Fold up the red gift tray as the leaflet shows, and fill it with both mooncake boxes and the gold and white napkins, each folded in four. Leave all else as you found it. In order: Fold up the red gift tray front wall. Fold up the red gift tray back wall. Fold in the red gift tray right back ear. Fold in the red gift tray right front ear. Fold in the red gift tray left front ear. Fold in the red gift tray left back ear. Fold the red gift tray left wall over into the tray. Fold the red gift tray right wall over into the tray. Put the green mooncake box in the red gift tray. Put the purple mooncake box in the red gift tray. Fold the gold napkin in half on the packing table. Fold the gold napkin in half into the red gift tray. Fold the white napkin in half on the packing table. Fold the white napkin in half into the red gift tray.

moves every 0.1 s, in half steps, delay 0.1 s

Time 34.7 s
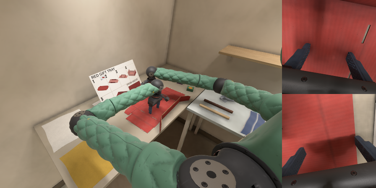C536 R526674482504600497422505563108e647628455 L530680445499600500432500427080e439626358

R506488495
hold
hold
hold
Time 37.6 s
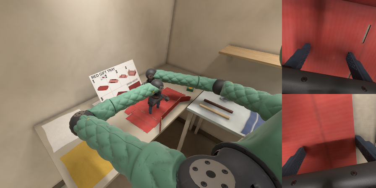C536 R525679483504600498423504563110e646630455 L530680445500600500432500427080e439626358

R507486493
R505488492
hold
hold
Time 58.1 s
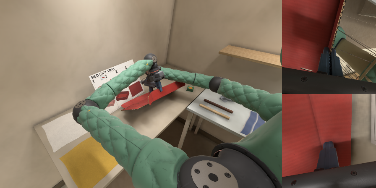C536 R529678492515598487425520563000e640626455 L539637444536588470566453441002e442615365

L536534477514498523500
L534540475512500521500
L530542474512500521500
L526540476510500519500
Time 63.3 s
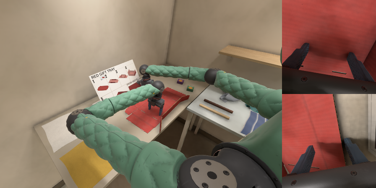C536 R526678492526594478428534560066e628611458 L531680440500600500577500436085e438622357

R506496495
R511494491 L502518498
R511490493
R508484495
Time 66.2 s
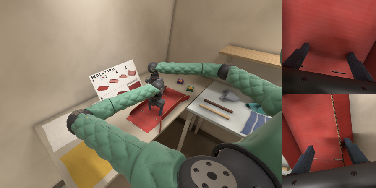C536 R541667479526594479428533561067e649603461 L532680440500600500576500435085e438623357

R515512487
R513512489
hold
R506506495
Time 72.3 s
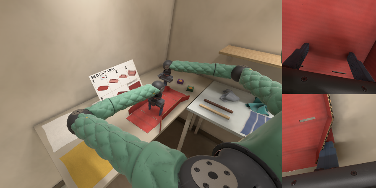C536 R559673512500600500424500565000e673605458 L532680440500600500576500435085e438622357

R492500431
R479498436e490506501
R467498441e478502504
R458496450
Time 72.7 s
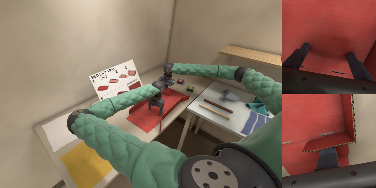C536 R558673498500600500424500564000e677606457 L532680440500600500576500435085e437623357

R449498460
R446498471
R447498484
R454498492
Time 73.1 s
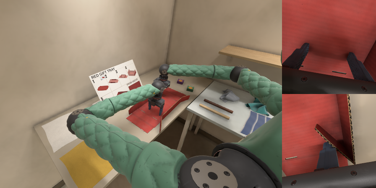C536 R548673492500600500424500565000e670606459 L532680440500600500576500435085e438623357

R466498499
R474498502
R484496501
hold
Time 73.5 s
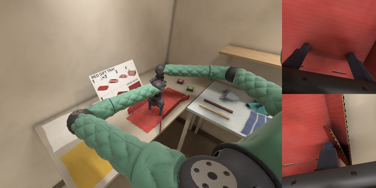C536 R541674492501600500424501564000e663607459 L532680440500600500576500435085e438623357

hold
R500498500
hold
hold
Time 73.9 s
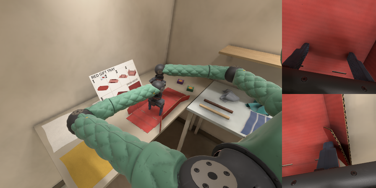C536 R540674492500600500424500564000e662607459 L532680440500600500576500435085e438623357

hold
R518498495
R537498495e524496498
R554492502
R557484511
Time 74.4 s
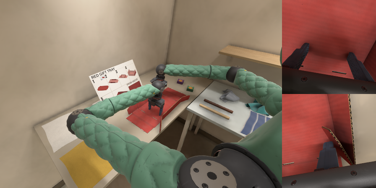C536 R544674491500600500424500565000e666606459 L532680440500600500576500435085e438623357

R556476523
R550466530
R539456533
R530454527
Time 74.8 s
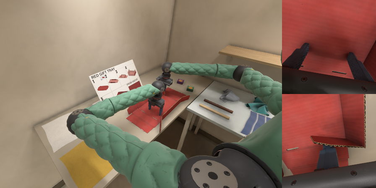C536 R555669496500600500423500564000e676604458 L532680440500600500576500435085e437623357

R542456503
R562464481
R575478462e566490483
R576490454e570492480
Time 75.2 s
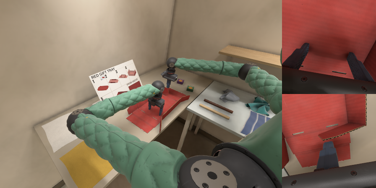C536 R565661497500600500424500564000e684600456 L532680440500600500576500435085e438623357

R572498450
R573502448
R569502447
R569502447
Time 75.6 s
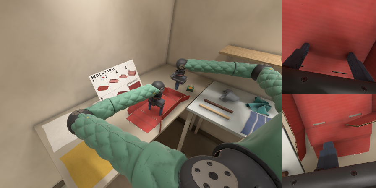C536 R580660488500600500423500564000e701599451 L532680440500600500576500435085e437623357

R571502448
R570502450e563496467
R566512451e559498467
R558528457e549506470
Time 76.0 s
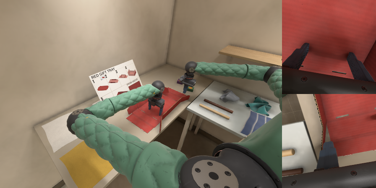C536 R595661477500600500424500564000e716599443 L532680440500600499576500435085e437623357

R536554473e526518482
R498498500500500500500 L498498498500500500500
L498498498
hold
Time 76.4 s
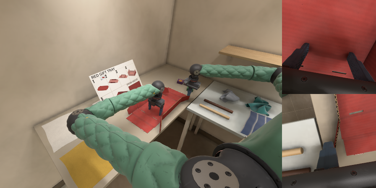C536 R600664473500600500424500564000e722599440 L532680440500600499576500435085e437622357

hold
hold
R513496487 L502500498
R524496480 L502502498
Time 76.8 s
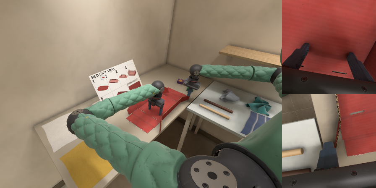C536 R600664473500600500423500564000e722599440 L531680440500600500576500435085e437622357

R523506484
R500498498 L502496498
hold
hold
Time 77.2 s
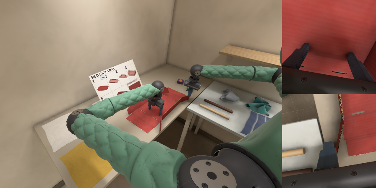C536 R601664472500600500423500564000e723599439 L531680440500600500576500435085e438622357

hold
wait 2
R504498502 L504498502 B499502500
R507498507 L508498505 B498504500
R511496509 L511496509 B497507500
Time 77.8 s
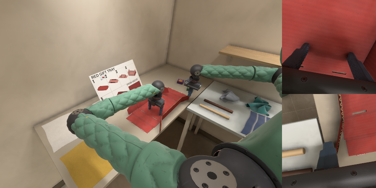C536 R601664472500600500423500564000e723599439 L532680441500600500576500435085e438622357

R511494511 L511496511 B497509500
R511494511 L511496513 B496511500
R515496515 L515498515 B495513501
R519498518 L519498518 B494514501
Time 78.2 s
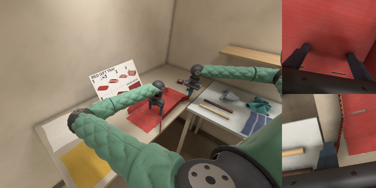C536 R602664472500600500424500564000e722598435 L532680441500600499576500435085e437622357

R520498522 L520496522 B494515500
R522498522 L522496522 B494515500
R522496522 L522498522 B494515500
R520496520 L520500520 B494514500
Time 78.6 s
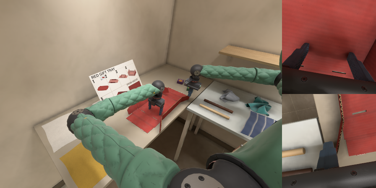C536 R601664472500600500423500564000e720598429 L532680441500600499576500435085e437623357

R517496517 L519498518 B495513500
R515498515 L517496515 B495512500
R513498513 L513496515 B496511500
R511496509 L509496509 B497508500
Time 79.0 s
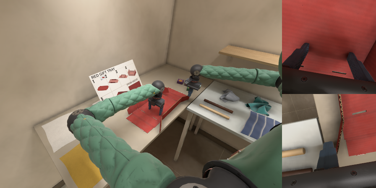C536 R601664472500600500423500564000e718598423 L532680441500600499576500435085e437623357

R505496506 L506498504 B498505500
R504498504 L504500502 B498503500
L502498500
hold
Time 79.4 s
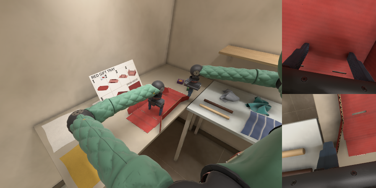C536 R601664472500600500423500564000e717598421 L531680440500600500576500435085e437623356

hold
hold
R511498493 L498500498
R519504488 L500504498
R517518489 L500506496
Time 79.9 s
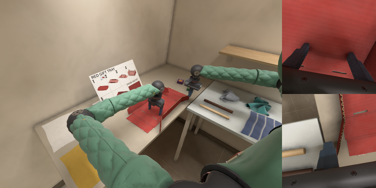C536 R602664471500600500423500564000e717598420 L531680440500600500576500435085e437623356

R506534495 L500510496
R500552502
R497558510 L498510498
R494542524
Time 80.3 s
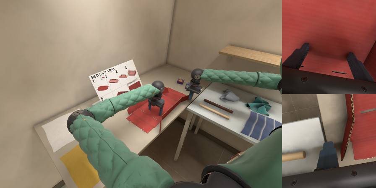C536 R604672471500600500423500564000e718600419 L532680440500600500576500435085e437623356

R491518537
R482502543
R472498544e455504530
R463496541
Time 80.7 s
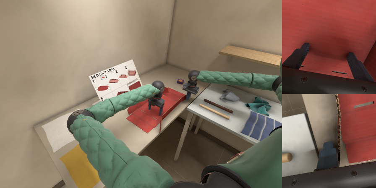C536 R601677479500600500423500564000e714603422 L532680440500600500576500435085e437623356

R455494534
R448496528
R442496519
R439496507
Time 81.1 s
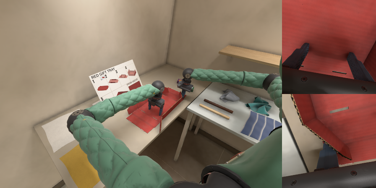C536 R592677486500600500423500564000e705604428 L532680440500600500576500435085e437623356

R438496495
R437496481
R441496467e452506522
R450496454
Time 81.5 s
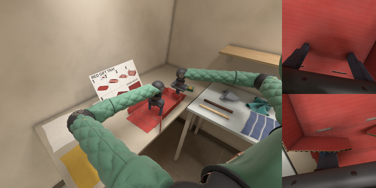C536 R580677484500600500423500564000e695606433 L532680440500600500576500435085e437623356

R460496447
R473496442
R484496445
R494498447
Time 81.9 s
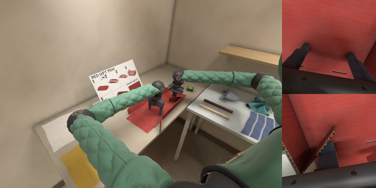C536 R572677474500600500423500564000e691606434 L532680440500600500576500435085e437623356

R502498452
R509498461
R511498469
R506498480
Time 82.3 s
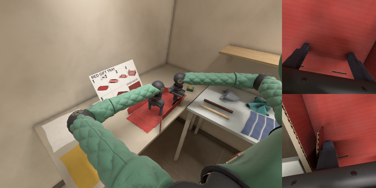C536 R573677465500600501423500564000e694607433 L532680440500600500576500435085e437623356

R501496492
hold
hold
R493496515e483496509
R487496533
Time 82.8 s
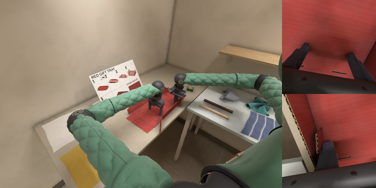C536 R574677464500600500424500564000e695607433 L532680440500600500576500435085e437623356

R490490551
R499486556
R511472559
R520460550
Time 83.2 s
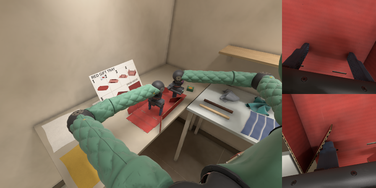C536 R573675475500600500423500564000e692605434 L532680440500600500576500435085e438623357

R525446540
R520438530502500500514 L498504498500500500485
R490442519500500500513 L498472494500504500500
R455450510500500500526e450482524 L501438490500510500479
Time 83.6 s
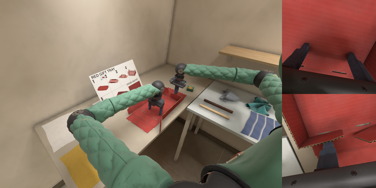C536 R577665483500600500423500564000e694602434 L532680440500600499576500435085e437623356

R433458505e429490530 L501428484502520500500
R427466504502500498525e423496530 L504446476500530500496
R425482504500500500500e421504528 L504464472500536500500
R425492506500500500512 L506470474500536500496
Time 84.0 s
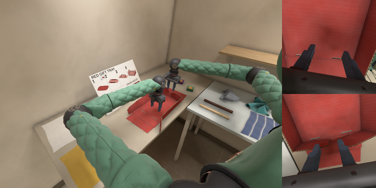C536 R563658485501600500423500564038e683599439 L532668437500600500564500423060e435617357

R423498508 L506472474500536500500
R421498508502500500512 L504472474500536500495
R421498506 L502474474500534500500
R421496504500500500512 L504474472500534500495
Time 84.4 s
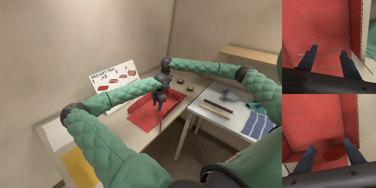C536 R548658487501600500423500564062e669599443 L533663432499600500542500409051e433613356

R423496504e410506515 L506476472498534500500
R429498504e417506511 L506478470498536500495
R456508502e445508506 L508480471500536500500
R482522501 L511482469500536500494
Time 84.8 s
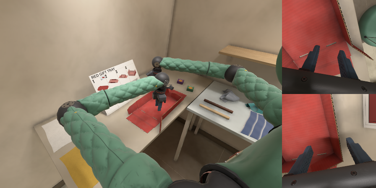C536 R533658489501600500423501564074e654599446 L534659427499600500518500402041e432610355

R498538498 L515486467500536500500
R500550498 L515490465500536500493
R500552498 L517494461500534498500
R500546498 L517498459500534498493
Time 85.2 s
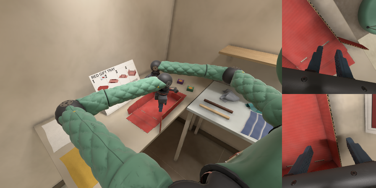C536 R532667489501600500423501564074e651603446 L537657421499600500493500400028e431608354

R502526498 L520500457500536500500
R500508498 L521502460500536500493
L524502458500536500500
L521502460498534500495
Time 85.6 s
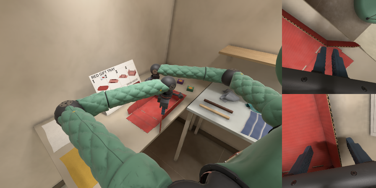C536 R532672489501600500423501564074e651606445 L541657413500600500468500405014e430608354

L522502458498536500500
L519502459500536500493
L520502457500536500500
L519504459500532500500
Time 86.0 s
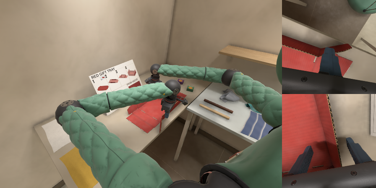C536 R532672489500600500423500564074e651606445 L545658405500600500445500417000e431608355

L512518473500520500500
L505538488500508500500
L498554496
L496562496
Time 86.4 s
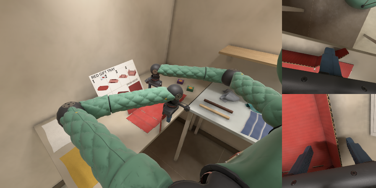C536 R532672489500600500423500564074e651606445 L548664401499600500435500424000e432610355

L493556493
L491546493
L492524495
hold
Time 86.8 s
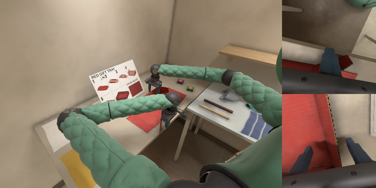C536 R532672489501600500423500564074e651606445 L546675400500600500435500424000e431617352

hold
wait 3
R500496496 L498498496
hold
hold
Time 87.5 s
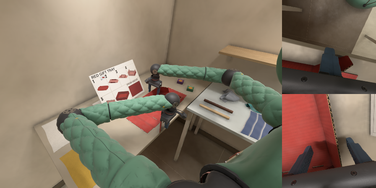C536 R532672489500600500423500564074e651606445 L546675400500600500435500424000e431617352

R498496498
hold
R498496498500500500466
R492498503
R485500509502500500460
R485500507502500500460
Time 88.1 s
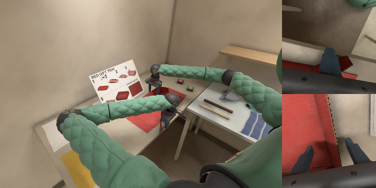C536 R532672489500600500423500564060e650606445 L546675400500600500435500424000e431617352

R492498503500500500462
hold
hold
hold
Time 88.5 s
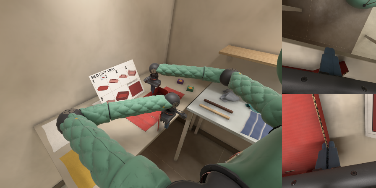C536 R530672491501600500423501564002e648606446 L546675400500600500435500424000e431617352

hold
L475502508
L451506516
L437506515
R498502496 L441500505
